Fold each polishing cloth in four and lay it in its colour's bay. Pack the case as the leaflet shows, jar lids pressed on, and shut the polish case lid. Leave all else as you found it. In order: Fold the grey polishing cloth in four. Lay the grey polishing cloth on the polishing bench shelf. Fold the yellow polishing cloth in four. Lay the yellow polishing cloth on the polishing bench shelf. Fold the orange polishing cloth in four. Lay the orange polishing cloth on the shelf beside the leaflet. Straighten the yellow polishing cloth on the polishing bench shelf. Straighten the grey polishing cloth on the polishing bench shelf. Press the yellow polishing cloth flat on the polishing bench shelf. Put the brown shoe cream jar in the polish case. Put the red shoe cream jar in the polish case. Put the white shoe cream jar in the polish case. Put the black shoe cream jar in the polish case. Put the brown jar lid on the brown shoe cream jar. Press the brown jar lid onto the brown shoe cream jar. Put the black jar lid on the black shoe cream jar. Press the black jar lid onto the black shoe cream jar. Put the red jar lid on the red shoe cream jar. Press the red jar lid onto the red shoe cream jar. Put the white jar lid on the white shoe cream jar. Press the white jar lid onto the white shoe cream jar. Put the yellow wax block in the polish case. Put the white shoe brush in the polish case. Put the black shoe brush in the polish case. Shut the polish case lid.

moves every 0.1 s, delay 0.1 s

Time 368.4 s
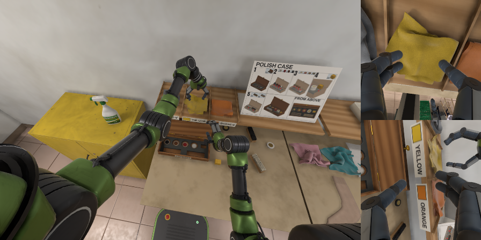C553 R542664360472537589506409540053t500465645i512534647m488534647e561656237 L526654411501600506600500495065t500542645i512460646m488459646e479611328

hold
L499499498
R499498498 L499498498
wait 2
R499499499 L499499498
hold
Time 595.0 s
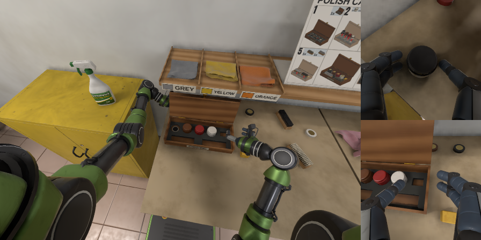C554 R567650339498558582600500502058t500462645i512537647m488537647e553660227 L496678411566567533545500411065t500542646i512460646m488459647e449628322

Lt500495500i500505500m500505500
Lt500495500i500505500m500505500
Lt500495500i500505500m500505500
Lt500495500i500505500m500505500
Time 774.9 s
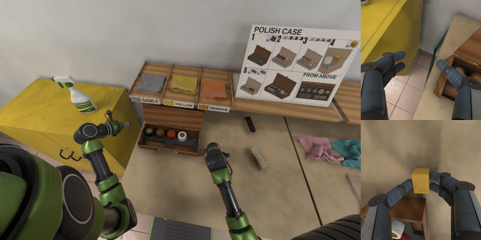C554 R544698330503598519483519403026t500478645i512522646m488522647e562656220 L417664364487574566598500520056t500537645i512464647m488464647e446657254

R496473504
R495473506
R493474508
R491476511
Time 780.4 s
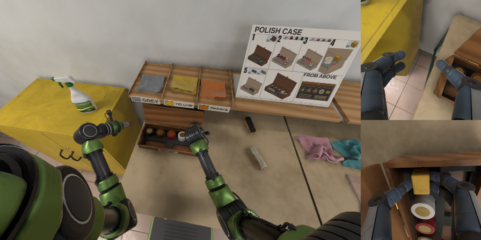C554 R522695360503598519485519403026t500479645i512522646m488522647e550655253 L417664364487574566598500520056t500537645i512464647m488464647e447657254

R501498499
hold
R500500499
R500501499
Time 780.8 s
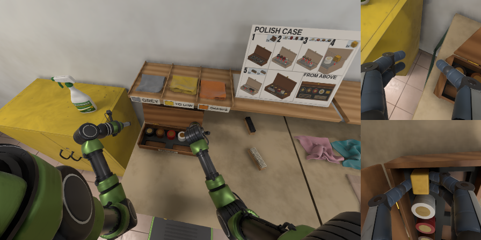C554 R522694360503598519485519403026t500478645i512521646m488521646e550655253 L417664363487574566598500520056t500537645i512464647m488464647e447657254

R500502499
R500503499
R501504499
R500504499
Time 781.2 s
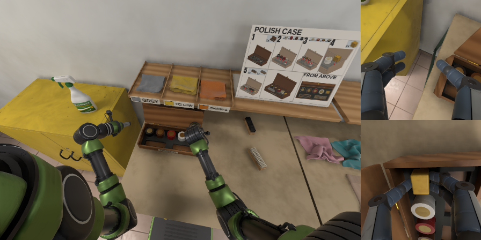C554 R522695360503598519485519403026t500478645i512521646m488521646e550655253 L417664363487574566598500520056t500537645i512464647m488464647e447657254

R500504499
R500504500
R501504500
R501503500
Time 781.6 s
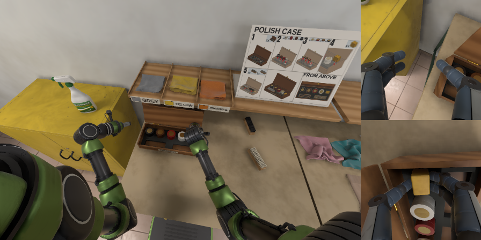C554 R522696360503598519485519403025t500479645i512521646m488521646e550655253 L417664364487574566598500520056t500537645i512464647m488464647e447657254

hold
hold
R501501500499500500500
R501500500497500500500
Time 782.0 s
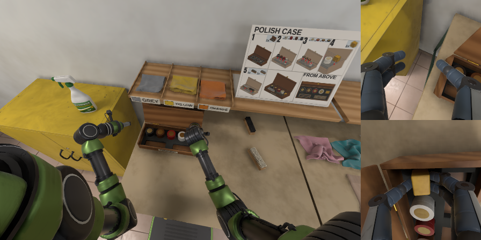C554 R522696360503598519485519403025t500479645i512521646m488521646e550655253 L417664364487574566598500520056t500537645i512464647m488464647e447657254

R500499500496500501500
R500498500496500501500
R500498499496499501500
R499497499496499500500
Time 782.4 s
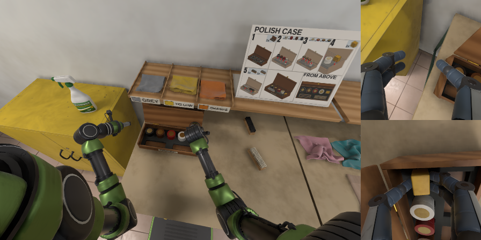C554 R522696360502599515484515402026t500478645i512521646m488521646e550654254 L417664364487574566598500520056t500537645i512464647m488464647e447657254

hold
Rt500508497i500494498m500493498
hold
R501500499
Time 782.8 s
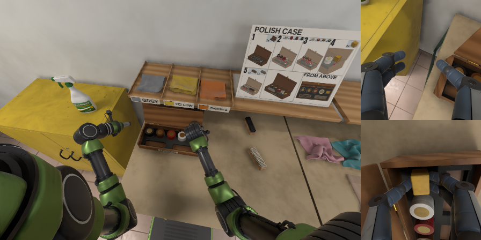C554 R522695359503599512485512402026t500478645i512521646m488521646e549654256 L417664363487574566598500520056t500537645i512464647m488464647e447657254

R501501499
hold
R500502499
R501502499
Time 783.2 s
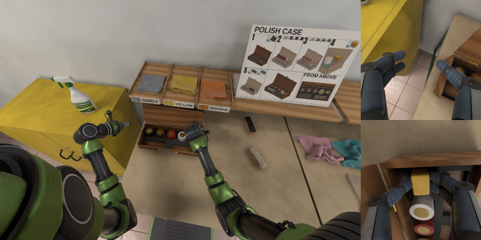C554 R522695359503599512485512402025t500478645i512521646m488521646e549654256 L417664363487574566598500520056t500537645i512464647m488464647e447657254

R501502499
R501501500
hold
R500500500
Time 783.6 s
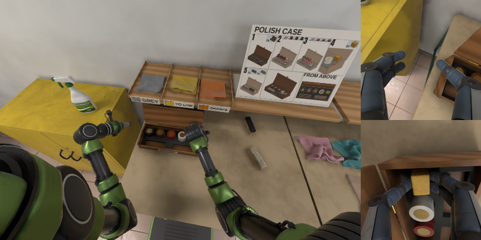C554 R522696360503599512485512402025t500478645i512521646m488521646e549654256 L417664363487574566598500520056t500537645i512464647m488464647e447657254

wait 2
Rt500506499i500495499m500495499
Rt500502500i500498500m500498500
Rt500499500i500501500m500501500
Rt500498500i500502500m500502500
Rt500496500i500503500m500503500
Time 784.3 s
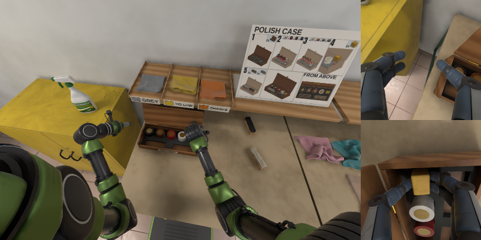C554 R522696360503599512485512402027t500478645i512522647m488522647e549654256 L417664363487574566598500520056t500537645i512464647m488464647e447657254

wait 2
Rt500496500
Rt500496500
Rt500495500
Rm500501499
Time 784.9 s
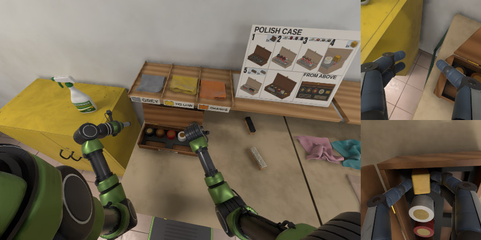C554 R522697360503599512485512402031t500477644i512525647m488524647e549654256 L417664363487574566598500520056t500537645i512464647m488464647e447657254

R501498500501500500500t500494501
R500497500503500500500
R501497500504500500500t500494501
R501496500504500500500
R501497500503500500500m500500501
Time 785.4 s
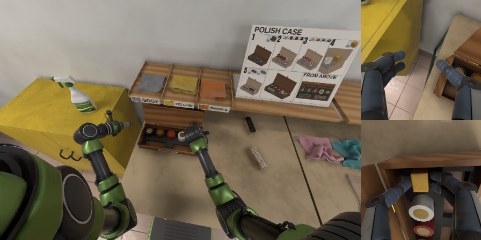C554 R522696360503599514485514402033t500475645i512525646m488525646e550654255 L417664363487574566598500520056t500537645i512464647m488464647e447657254

hold
hold
hold
R501493500
R501488499
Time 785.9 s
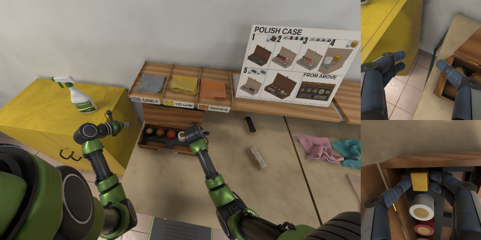C554 R522696360503599517485517403035t500473645i512525646m488525647e550655254 L417664363487574566598500520056t500537645i512464647m488464647e447657254

R501484499t500498501
R501483498t500501500
R505480495501502500500t500502500i500501500m500501500
R510477491501503500500
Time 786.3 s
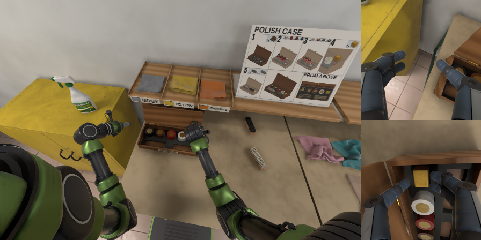C554 R522692360503599517485517403037t500471646i512525646m488525647e550655254 L417664363487574566598500520056t500537645i512464647m488464647e447657254

R519476485501506500500
R528477481500508500500
R536481479499510501500
R542486478498512501500
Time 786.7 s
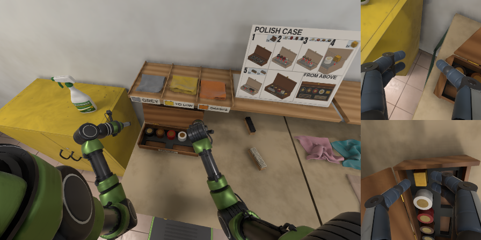C554 R527684356504598518480518404036t500472645i512526647m488526647e551655251 L417664363487574566598500520056t500537645i512464647m488464647e447657254

R545490478498513502500
R548493478497514502500
R548495479497515502500
R549498479497516501500
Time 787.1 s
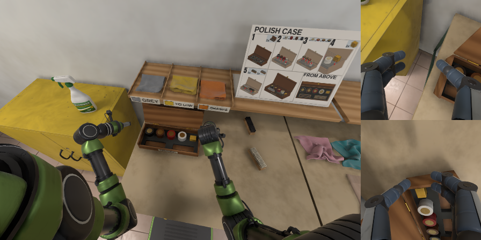C554 R540681349504599515467515407036t500472645i512526647m488526647e555656245 L417664363487574566598500520056t500537645i512464647m488464647e446657254

R549499481498518501500
R549500483498518501500
R549501484498519502500
R550502485498519502500
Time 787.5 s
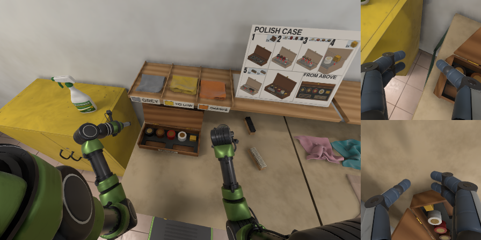C554 R556680343504599512449512415036t500472645i512526647m488526647e557657241 L417664363487574566598500520056t500537645i512464647m488464647e446657254

R551503484498520502500
R551503485498520502500
R552503485499520501500
R552503485499519501500
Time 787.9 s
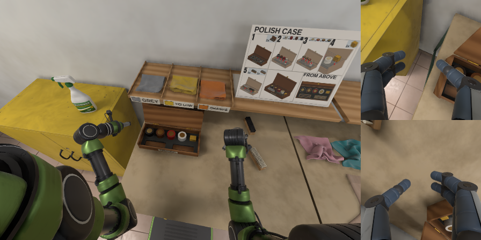C554 R570681339503600509434509425036t500472645i512526647m488526647e558657239 L417664363487574566598500520056t500537645i512464647m488464647e446657254

R552504485498519502500
R552505485498519502500
R552506485499520503500
R552509485499520503500
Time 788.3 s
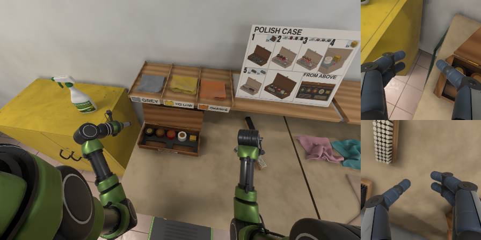C554 R589683334502600506418505443036t500472645i512526647m488526647e559657240 L417664363487574566598500520056t500537645i512464647m488464647e446657254

R551511486499520503500
R549513488499519502500
R541511490500516502500
R532509492500512501500
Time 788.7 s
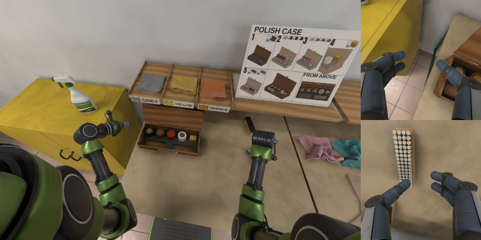C554 R605686330499600505407501463036t500472645i512526647m488526647e561657243 L417664363487574566598500520056t500537645i512464647m488464647e446657254

R520505494500507501500
R510502496500504500500
hold
hold
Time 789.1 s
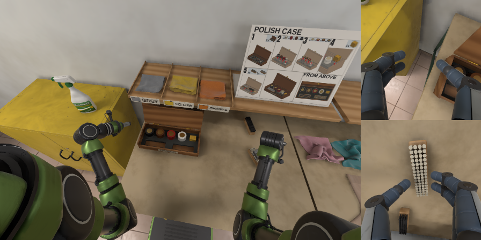C554 R614688328498600505404500473036t500472645i512526647m488526647e562656244 L417664363487574566598500520056t500537645i512464647m488464647e446657254

hold
hold
R499501500499500500500t500495500i500506500m500506500
R499503501497500499500
R498505501496500499500
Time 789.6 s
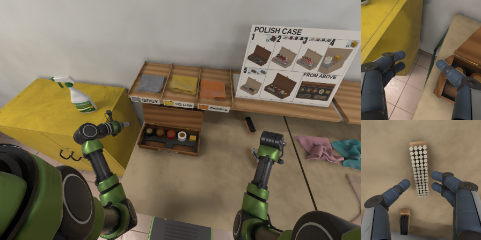C554 R614689328499600504403500474040t500471645i512528647m488528647e563656245 L417664363487574566598500520056t500537645i512464647m488464647e446657254

R498506501496499499500
R499507500t500499500
R500508499
R500509499
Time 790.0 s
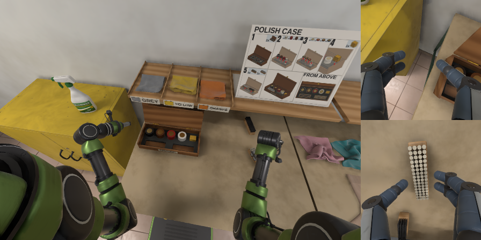C554 R613691328500600500404500473047t500468645i512531647m488532647e563656246 L417664363487574566598500520056t500537645i512464647m488464647e446657254

R500510498
R500510499
R500509499
R500506499
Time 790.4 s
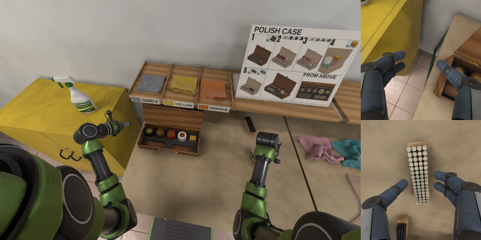C554 R613694328500600500404500473047t500467645i512532647m488532647e563656245 L417664363487574566598500520056t500537645i512464647m488464647e446657254

hold
hold
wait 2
Rt500505500i500495500m500495500
hold
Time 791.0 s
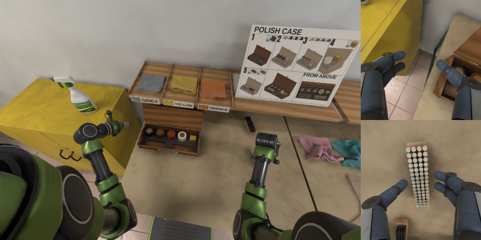C554 R613696328500600500404500473047t500467645i512531647m488532647e562656245 L417664363487574566598500520056t500537645i512464647m488464647e446657254

Rt500505500i500495500m500495500
Rt500505500i500495500m500495500
Rt500505500i500495500m500495500
Rt500505500i500495500m500495500
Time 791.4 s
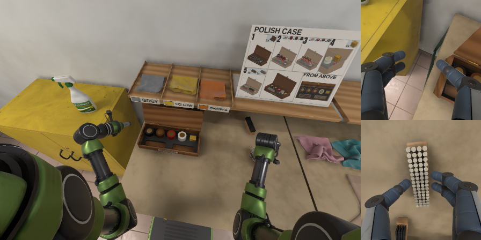C554 R613696328500600500404500473035t500474645i512525647m488526647e562656245 L417664363487574566598500520056t500537645i512464647m488464647e446657254

Rt500505500i500495500m500495500
Rt500505500i500495500m500495500
Rt500500501i500495500m500495500
Rt500503499i500498499m500498499
Rt500508497i500495498m500495498
Rt500514495i500492497m500492497
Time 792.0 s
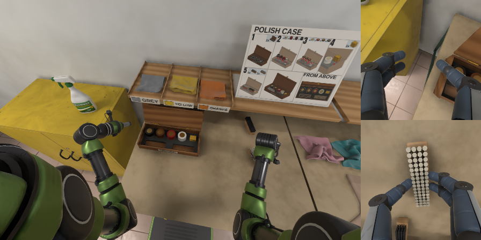C554 R613695328500600500404500473026t500477646i512520647m488520647e563656245 L417664363487574566598500520056t500537645i512464647m488464647e446657254

Rt500513495i500491497m500490497
Ri500490497
Rt500512496m500489497
Ri500489497
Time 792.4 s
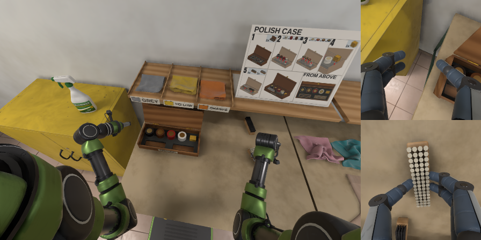C554 R613696328500600500404500473024t500480645i512521646m488521647e562656245 L417664363487574566598500520056t500537645i512464647m488464647e446657254

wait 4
R498491499500499500500
R495483500500497500500
R488476501500493500500
R481474501500489500500
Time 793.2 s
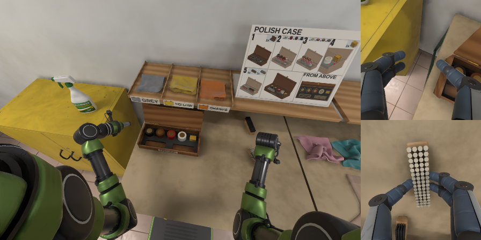C554 R613694328500600500404500472024t500480645i512521647m488521647e562656245 L417664363487574566598500520056t500537645i512464647m488464647e446657254

R473476501500486500500
R467479502500484500500
R461482502500482500500
R459484502500481500500
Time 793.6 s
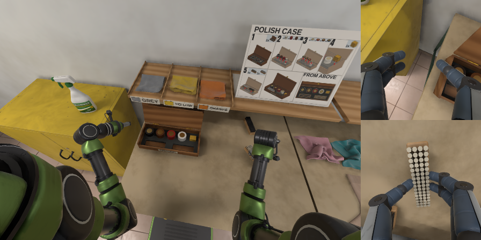C554 R607687328500600500408500461024t500480645i512521647m488521647e561656244 L417664363487574566598500520056t500537645i512464647m488464647e446657254

R457485502500480500500
R457486502500481500500
R457487502500481500500
R457489502500481501500
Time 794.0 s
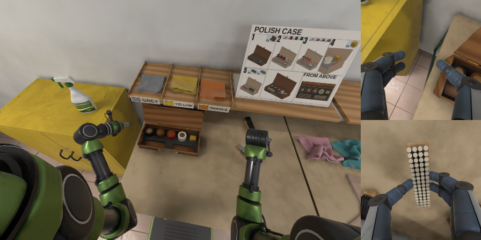C554 R592681330501600500420501440024t500480645i512521647m488521647e559657241 L417664363487574566598500520056t500537645i512464647m488464647e446657254

R456491503500481501500
R456492504500482501500
R456494505500483501500
R456496506500483501500
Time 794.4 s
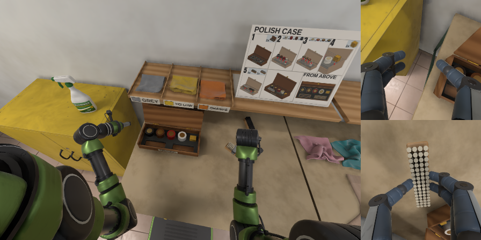C554 R578678331501600500434500425024t500480645i512521647m488521647e558657239 L417664363487574566598500520056t500537645i512464647m488464647e446657254

R455497506500483500500
R455497506500483500500
R455498505500484501500
R454498506500484501500
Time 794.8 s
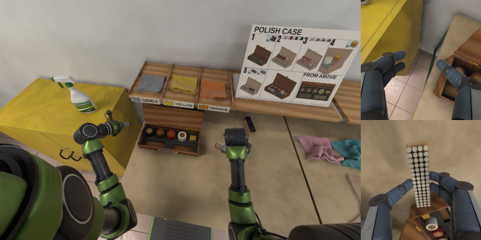C554 R563677333501600500449500414024t500480645i512521647m488521647e557657239 L417664363487574566598500520056t500537645i512464647m488464647e446657254

R454498506500485501500
R454498506500487501500
R455499507500489501500
R455500508500491500500
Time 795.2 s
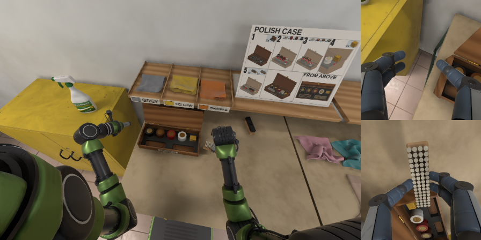C554 R548677336501600500465500406024t500480645i512521647m488521647e556657242 L417664363487574566598500520056t500537645i512464647m488464647e446657254

R455500509500492500500
R455499509500493500500
R455499509500493501500
R455500508500494501500
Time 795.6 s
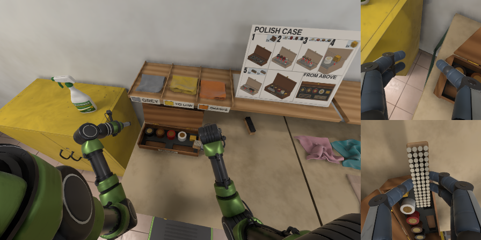C554 R535677338501600500473500404024t500480645i512521647m488521647e553656247 L417664363487574566598500520056t500537645i512464647m488464647e446657254

R455501508500494501500
R456503507501494501500
R458506508500495501500
R461509509500496500500
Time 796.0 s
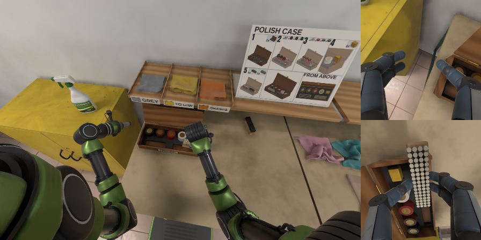C554 R519677342501600499480500402024t500480645i512521647m488521647e549655252 L417664363487574566598500520056t500537645i512464647m488464647e447657254

R469511509500497500500
R477513507
R487513503
R495512501
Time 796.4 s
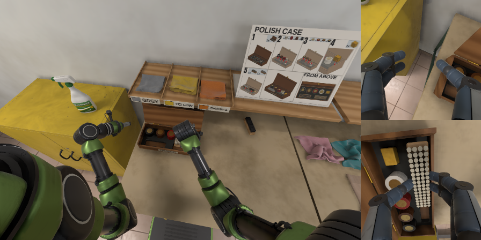C554 R509680344501600499484499401024t500480645i512521647m488521647e545653256 L417664363487574566598500520056t500537645i512464647m488464647e447657254

R499512500
R501513500
R501513500
R501512500
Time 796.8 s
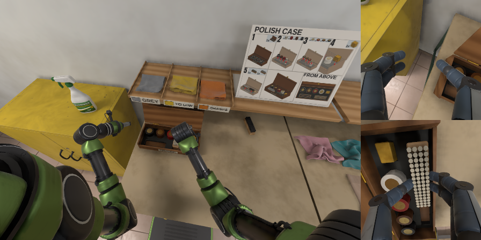C554 R506685345501600499485499401024t500480645i512521647m488521647e545653256 L417664363487574566598500520056t500537645i512464647m488464647e447657254

R501509500
hold
R501501499
hold
